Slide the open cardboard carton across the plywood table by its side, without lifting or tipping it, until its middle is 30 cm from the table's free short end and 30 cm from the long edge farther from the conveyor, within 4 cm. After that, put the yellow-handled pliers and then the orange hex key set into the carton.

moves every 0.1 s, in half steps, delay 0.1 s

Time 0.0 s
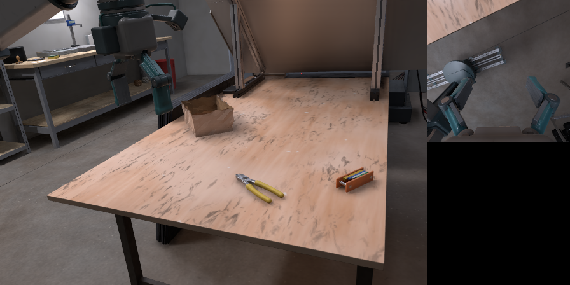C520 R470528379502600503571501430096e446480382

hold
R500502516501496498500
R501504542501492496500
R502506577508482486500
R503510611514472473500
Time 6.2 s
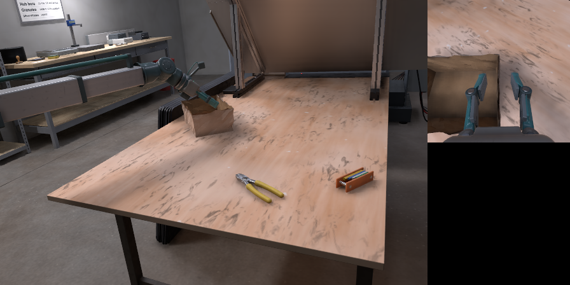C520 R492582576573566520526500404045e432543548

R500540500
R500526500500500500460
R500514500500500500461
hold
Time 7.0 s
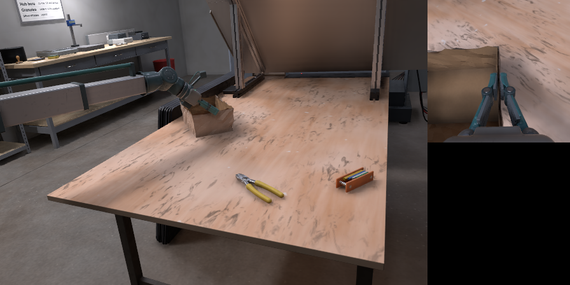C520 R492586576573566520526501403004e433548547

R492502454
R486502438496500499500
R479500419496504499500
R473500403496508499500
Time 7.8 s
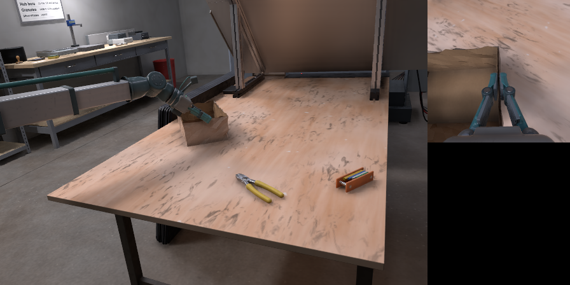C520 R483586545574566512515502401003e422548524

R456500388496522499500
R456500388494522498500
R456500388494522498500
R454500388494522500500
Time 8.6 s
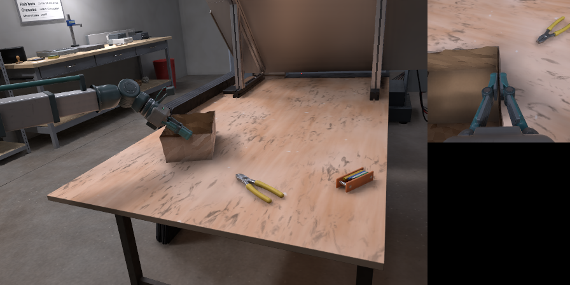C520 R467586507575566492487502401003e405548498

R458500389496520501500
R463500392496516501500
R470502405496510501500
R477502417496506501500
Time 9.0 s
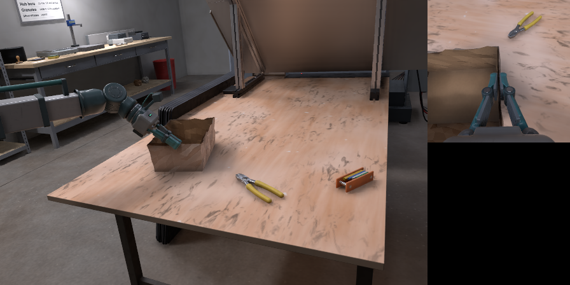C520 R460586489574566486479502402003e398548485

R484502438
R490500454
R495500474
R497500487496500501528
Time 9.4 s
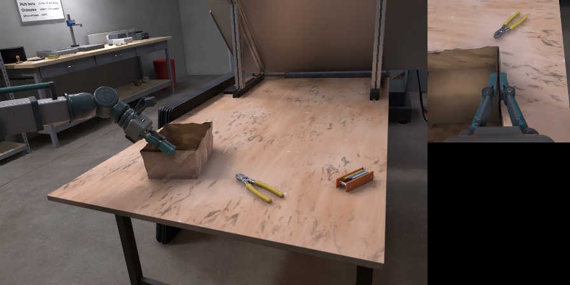C520 R459586482574566485478502402003e395548478

hold
R501500498
hold
hold
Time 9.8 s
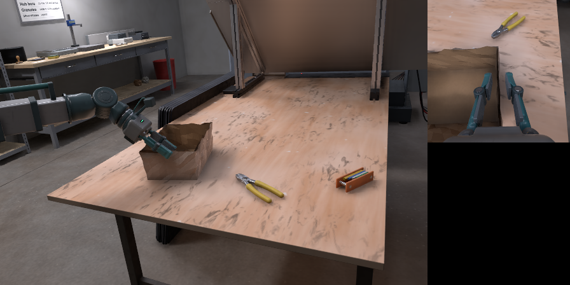C520 R458586481574566484478500402034e395548478

hold
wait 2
R500478500
R505456497500502500500
R530436488502514499500
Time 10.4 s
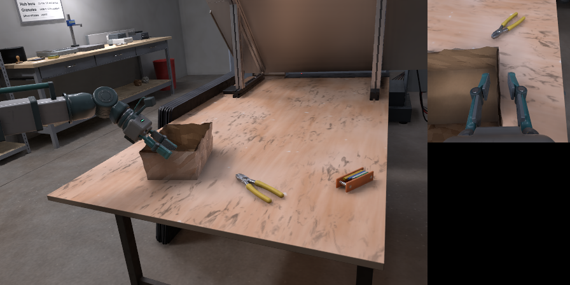C520 R459584481574566484478500402034e395545478

R561432475504526499500
R600448461506542500500
R623472451506552502540
R638496445506558502540
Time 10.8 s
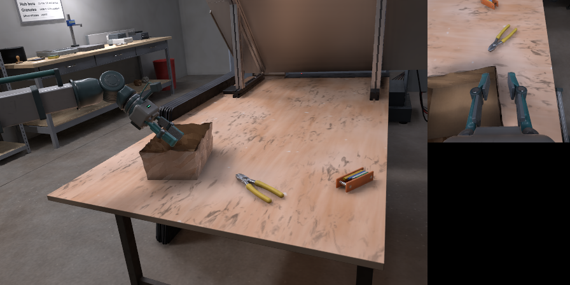C520 R473574475569567471458503409034e412537480

R640512443503558503540
R638524443501556502540
R633532446499554502531
R622542449498550501500
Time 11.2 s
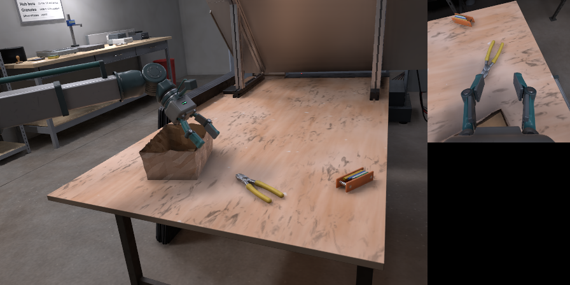C520 R494576467556568453433504425069e443539483

R608548455496544501500
R587552464495534503500
R570554474495524503500
R547544482497514503500
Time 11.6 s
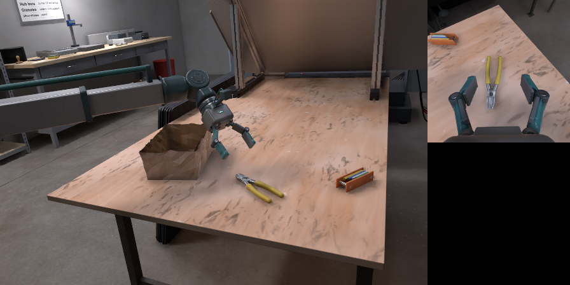C520 R513586459541568439416501445080e467547485

R528534489
R512520495
hold
hold
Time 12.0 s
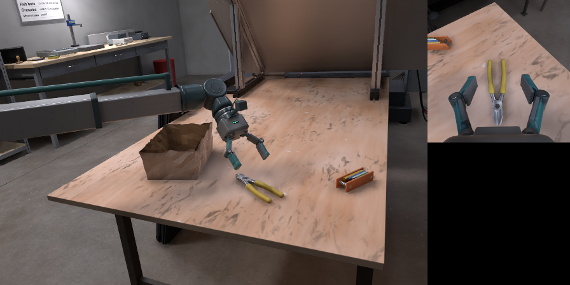C520 R517590457538568437415500448080e472551484

hold
R504516501
R506532502
R508552502
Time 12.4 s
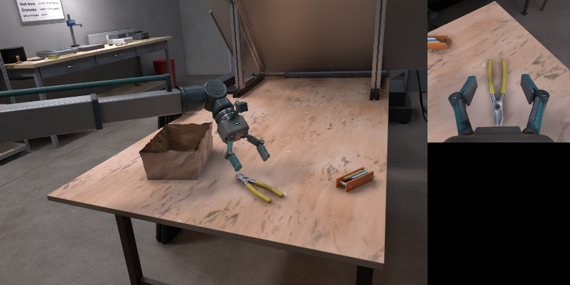C520 R517593457538568437415500448080e472553484

R508562502
R506562502
R504552501500500500487
R502538501
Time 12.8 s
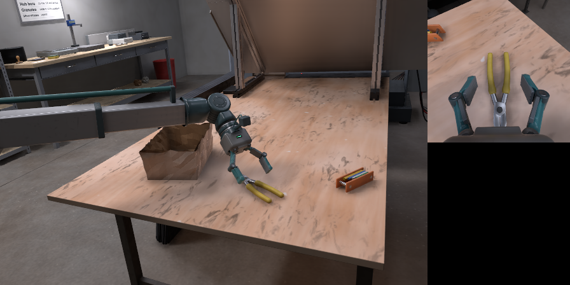C520 R518604458538567437415500448077e473562485

R500524500500500500460
R501512498500500500460
R501504498500500500460
R501502498500500500460
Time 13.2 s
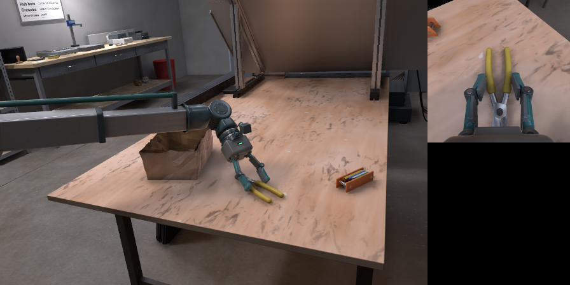C520 R518606458538567437415500448048e473564485

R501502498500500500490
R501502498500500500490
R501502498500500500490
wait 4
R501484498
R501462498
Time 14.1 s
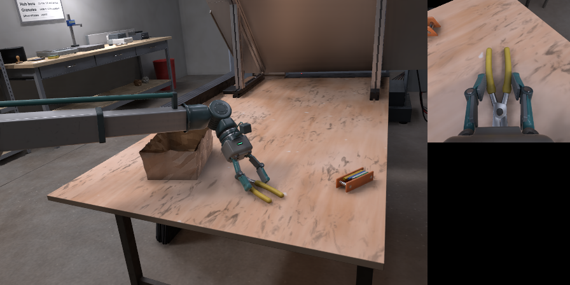C520 R518606458538567437415500448048e473564485

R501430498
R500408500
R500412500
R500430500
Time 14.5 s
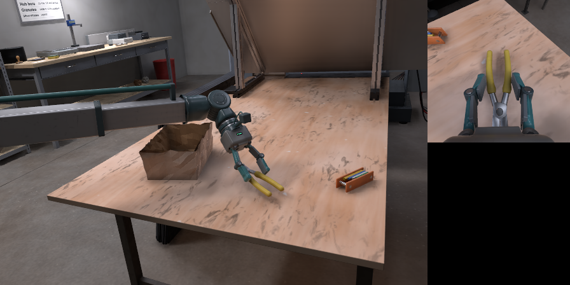C520 R518594457538567437415500448049e473552484

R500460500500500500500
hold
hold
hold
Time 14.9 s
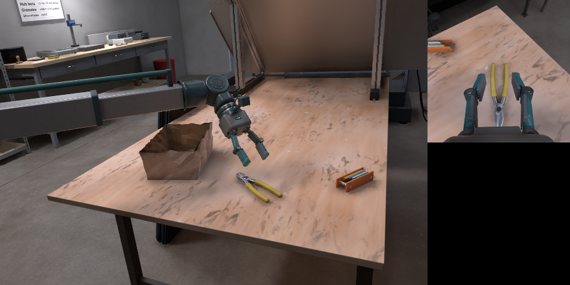C520 R518587457538567437415500448049e473548484

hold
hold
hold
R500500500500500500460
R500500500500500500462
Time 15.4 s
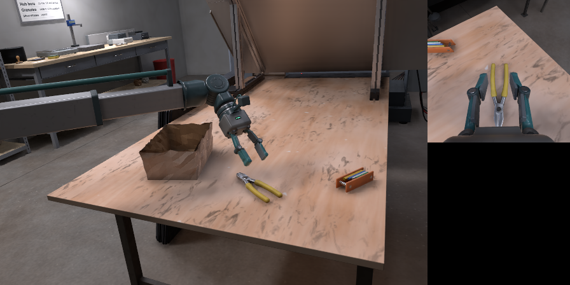C520 R518587457538567437415500448038e473548484

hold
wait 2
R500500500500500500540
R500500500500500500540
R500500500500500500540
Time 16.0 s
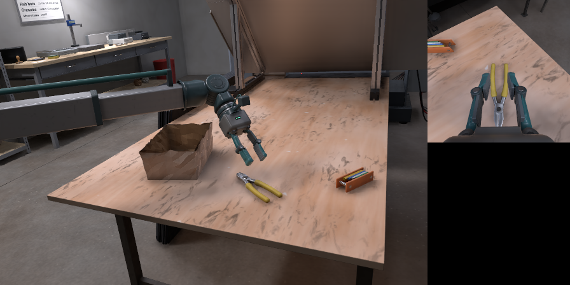C520 R518587457538567437415500448034e473548484

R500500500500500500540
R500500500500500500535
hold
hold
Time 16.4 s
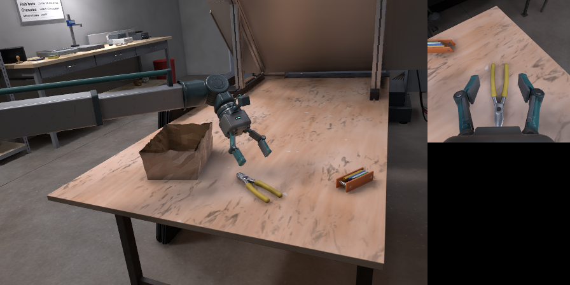C520 R518587457538567437415500448080e473548484

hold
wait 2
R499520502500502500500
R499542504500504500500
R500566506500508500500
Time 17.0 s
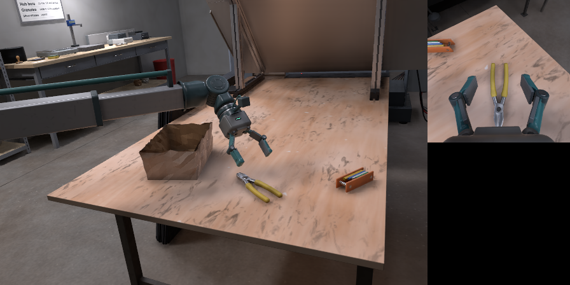C520 R518591458538568436414500449080e473550485

R500574508500508500500
R498572506
R499562504500504500487
R499544502
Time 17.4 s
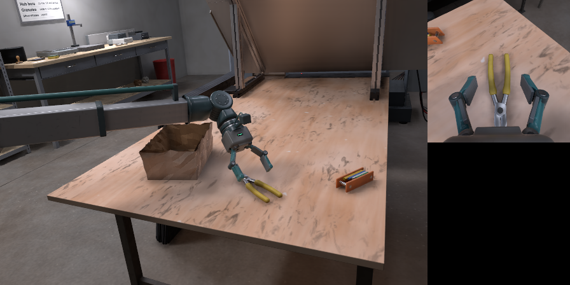C520 R518602458535567435412500452079e475561486

R500530500500500500460
R500514500500500500460
R501506498500500500460
R501502498502500501460
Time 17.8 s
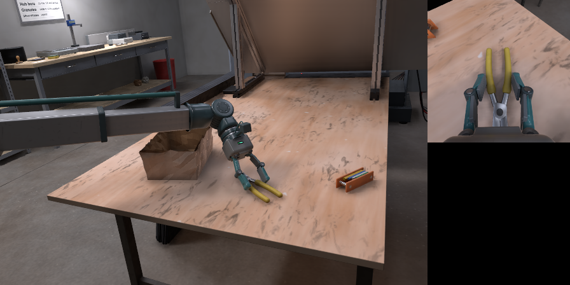C520 R518605459535567435412500452048e475564487

R501502498502500501490
R501502498500500500490
R501502498500500500490
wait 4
R501484498
R501464498
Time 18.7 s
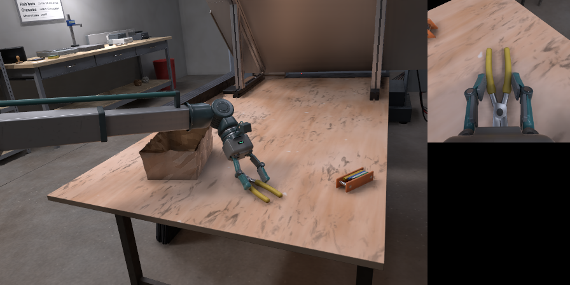C520 R518605459535568435412500452048e475564486

R501430498
R500410500
R500412500
R499428502
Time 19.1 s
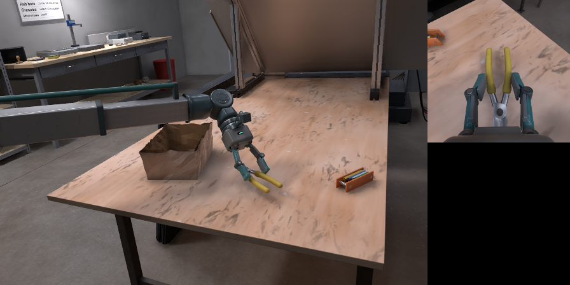C520 R518594458535568435412500452048e475552486

R500458500
R500480500
R500494500
hold
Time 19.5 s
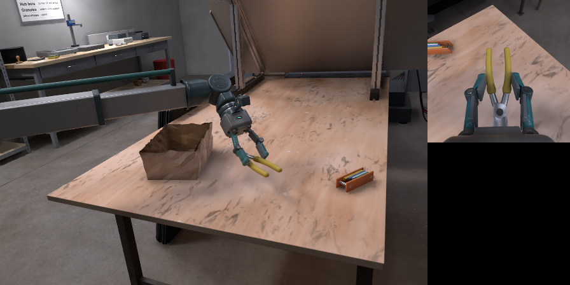C520 R518587458535568435412500452048e475548486

hold
R488476513500494494500
R475452524498488485500
R461432537495476472500
R455428542494466461500
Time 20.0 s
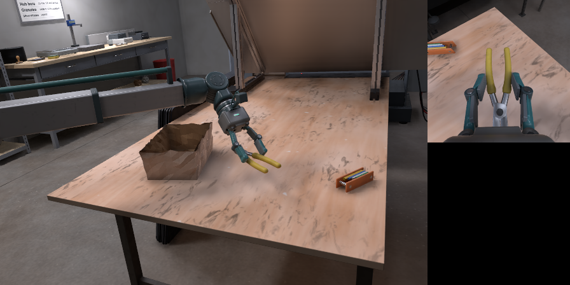C520 R515581462544564437416506447048e467544488

R457436544491458456500
R459446543489454456500
R462456541487450457500
R462462541486448459500
